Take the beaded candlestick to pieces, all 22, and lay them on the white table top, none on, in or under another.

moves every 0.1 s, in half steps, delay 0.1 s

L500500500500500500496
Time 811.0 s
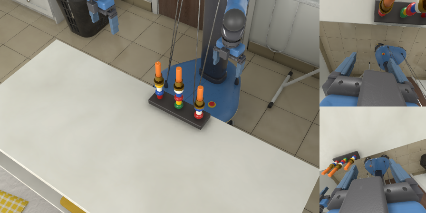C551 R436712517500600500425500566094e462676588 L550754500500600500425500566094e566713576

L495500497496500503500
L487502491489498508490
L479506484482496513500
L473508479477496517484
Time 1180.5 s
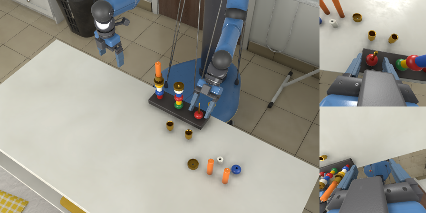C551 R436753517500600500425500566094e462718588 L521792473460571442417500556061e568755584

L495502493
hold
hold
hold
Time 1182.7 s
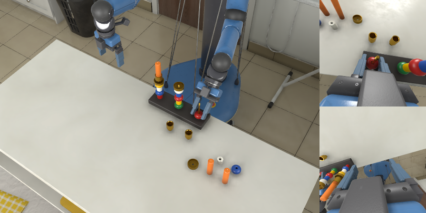C551 R436753517500600500425500566094e462718588 L521792472460570441417500556036e567755583

L500500500500500500497
hold
L502500501500500500497
L502500501500500500497
L500500500500500500497
L500500500500500500497
L500500500500500500497
L500500500500500500497
L500498500500500500497
L502490501500500500497
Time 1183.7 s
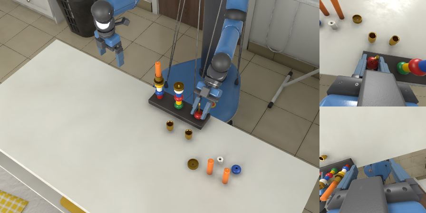C551 R436753517500600500425500566094e462718588 L521792472460570441418500557035e567755583

L502480501500500500497
L502468501500498500497
L503460499500498500497
L504458502
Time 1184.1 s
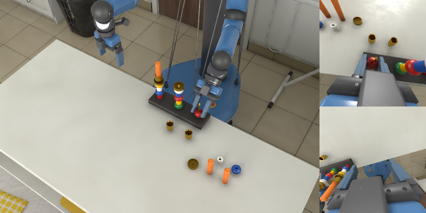C551 R436753517500600500425500566094e462718588 L521786472460570441417500556035e567755582

L504460502
L504460502
L504456502
L502456501
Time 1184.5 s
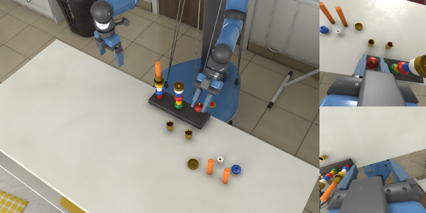C551 R436753516500600500425500566094e462718588 L521778472460571441417500556035e567755581

L503458499
L503458499
L504460497
L509466487
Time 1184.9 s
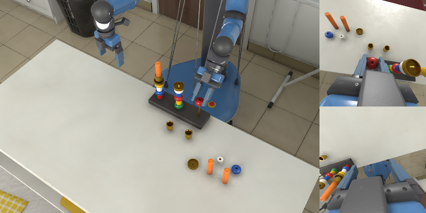C551 R436753517500600500425500566094e462718588 L521769472461571441417500556035e566754578

L515474472
L522484453500502500497
L531494437500500500497
L532506426
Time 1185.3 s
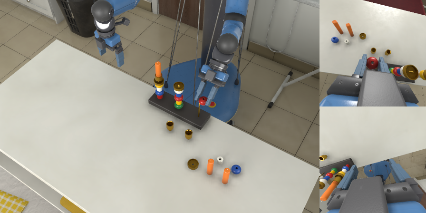C551 R436753517500600500425500566094e462718588 L525764464460570441417500556035e565753569

L527516424
L512528425498500499497
L494540429498500499497
L482550436500500500497
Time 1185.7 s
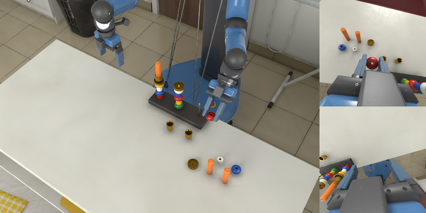C551 R436753517500600500425500566094e462718588 L529769447460571441417500556035e564749556

L474554446500500500497
L474556455500500500497
L478556464498500499497
L486552475498500499497
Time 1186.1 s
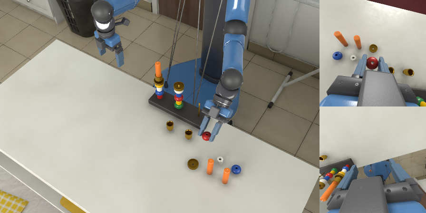C551 R436753517500600500425500566094e462718588 L524781435460571442418500557035e561746547

L491548486500500500497
L496546495
L500544500
L499534502
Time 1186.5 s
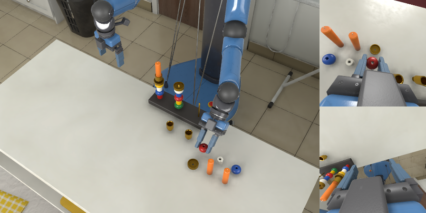C551 R436753517500600500425500566094e462718588 L523792432460571442418500557035e561744544

L499522502
L499512502
L500502500
hold
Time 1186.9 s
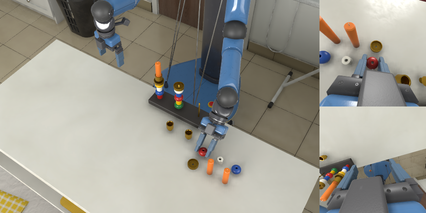C551 R436753517500600500425500566094e462718588 L523797432460571442418500557035e561744544

hold
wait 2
L499502502
hold
L501502503
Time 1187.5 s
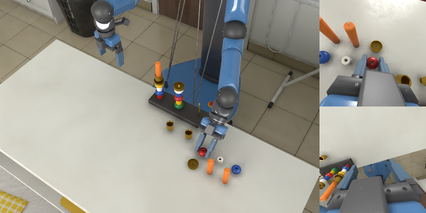C551 R436753517500600500425500566094e462718588 L523797432460571442417500556035e561744544

hold
L502502501
L502502501
L501502503
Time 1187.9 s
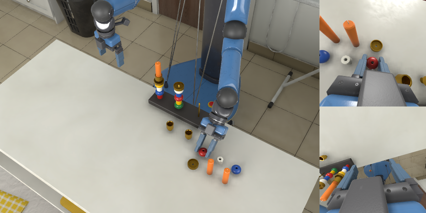C551 R436753517500600500425500566094e462718588 L523798432460571442417500556035e561744544

hold
hold
L500502500
L502502501
L500500500
L500500500
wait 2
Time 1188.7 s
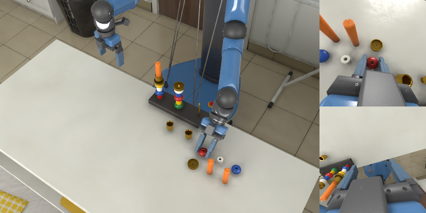C551 R436753517500600500425500566094e462718588 L523798432460571442418500557035e561744544

hold
hold
L500500500500500500519
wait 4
L500498500
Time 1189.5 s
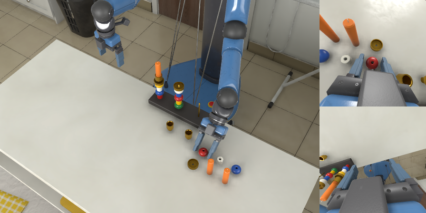C551 R436753517500600500425500566094e462718588 L523798432460571442417500557054e561744544

hold
hold
L501498503
L503492504
L504484505
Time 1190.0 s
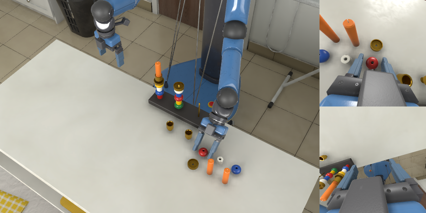C551 R436753517500600500425500566094e462718588 L523798432460571442418500557054e561744545

L508474511
L509466516
L511458517
L511458517
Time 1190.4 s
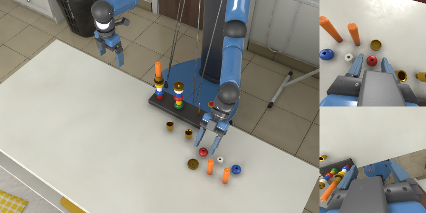C551 R436753517500600500425500566094e462718588 L525792435460571442417500557054e562747549

L508468511
L503482506
L502490501
hold
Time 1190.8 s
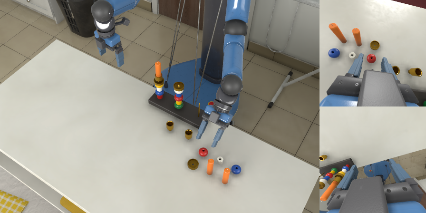C551 R436753517500600500425500566094e462718588 L526786437460571442417500556054e563747550

hold
hold
L503494506
L506484514
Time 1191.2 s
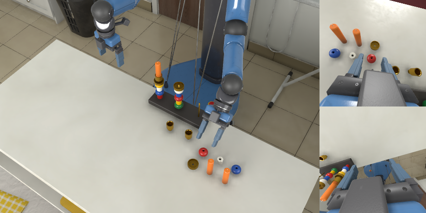C551 R436753517500600500425500566094e462718588 L527785438460571442418500557054e563747551

L509472525
L514460534
L518450543
L520444551
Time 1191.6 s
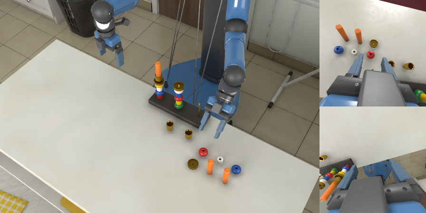C551 R436753517500600500425500566094e462718588 L530776445460571441417500556054e564750557

L519444558
L515446562
L506450566
L496458568
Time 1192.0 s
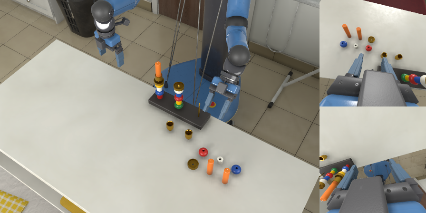C551 R436753517500600500425500566094e462718588 L533764459460570441417500556054e566753567

L487466572
L478474576500500500500
L473478576
L471478573500500500505
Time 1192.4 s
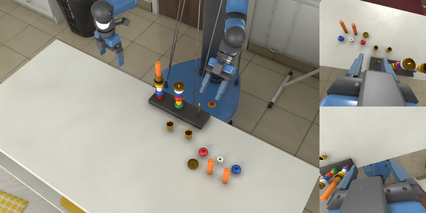C551 R436753517500600500425500566094e462718588 L529758475461570441417501556054e567754579

L463482571
L451488567
L442494558
L438498549502502501503
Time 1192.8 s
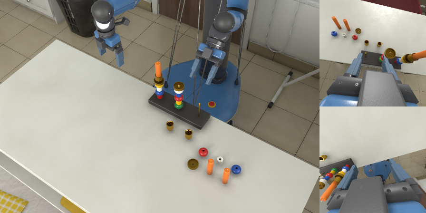C551 R436753517500600500425500566094e462718588 L519755490461570441417501556059e569755588

L439502529
L446508508500500500500
L457516487
L468520474
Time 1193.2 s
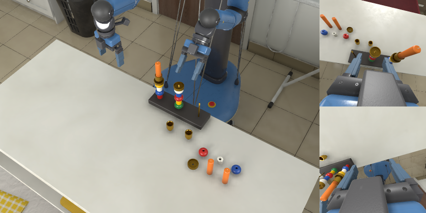C551 R436753517500600500425500566094e462718588 L507757493461571441417501556062e568755585

L473522470
L475520471
L483514477
L491510484
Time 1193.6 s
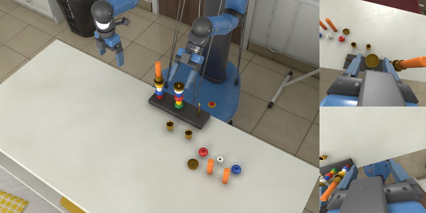C551 R436753517500600500425500566094e462718588 L502761486461571441417501556062e565754581

L496506491
hold
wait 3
L499498502500500500497
hold
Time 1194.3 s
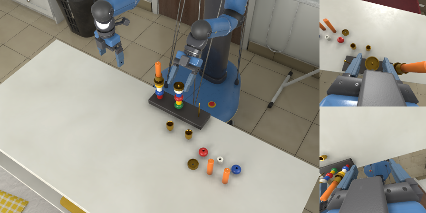C551 R436753517500600500425500566094e462718588 L501762485461571441417500556062e564754580

L500500500
hold
L502500501500500500497
hold
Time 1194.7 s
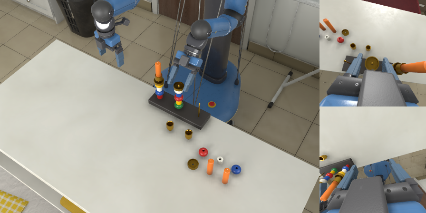C551 R436753517500600500425500566094e462718588 L501762485461571441417500556056e564754580

L500498500500500500497
hold
L500500500500500500497
hold
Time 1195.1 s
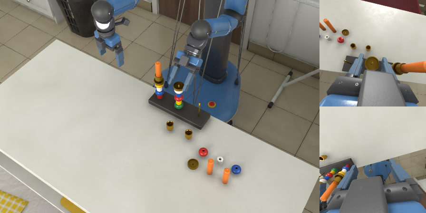C551 R436753517500600500425500566094e462718588 L501762485461571441417500556050e564754580

L500500500500500500497
hold
L500498500500500500497
hold
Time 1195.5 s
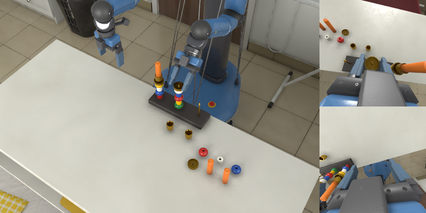C551 R436753517500600500425500566094e462718588 L501762485461571441417500556044e564754580

L500498500500500500497
hold
L501500503500500500497
hold
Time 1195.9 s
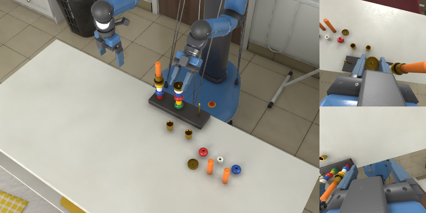C551 R436753517500600500425500566094e462718588 L501762485461571441417500556042e564754580

L500500500500500500497
L500500500500500500497
L500500500500500500497
L500500500500500500497
L500500500500500500497
L500496500500500500497
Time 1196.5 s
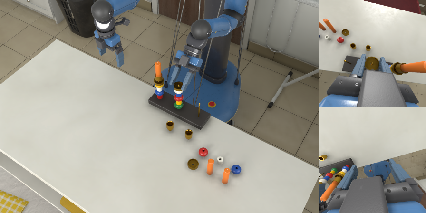C551 R436753517500600500425500566094e462718588 L501762485461571441417500556042e564754580

L502488501500500500497
L502474501500500500497
L504462502500500500497
L512462495500500500497
